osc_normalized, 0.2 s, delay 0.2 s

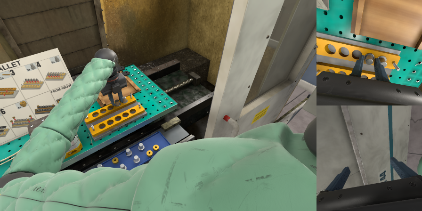R 239 -276 724, 81 8 -58, -57 -10 -81, 110. L 780 252 1002, 0 0 -100, 8 -100 0, 29. Base. Camera 135 370 1568, 64 -32 -70, -49 -87 -4

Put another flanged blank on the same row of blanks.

[0.000, 0.000, 0.000, 0.000, 0.000, 0.000, -1.00, 0.000, 0.001, 0.004, 0.000, 0.000, 0.000, 0.43, 0.000, 0.000, 0.000]
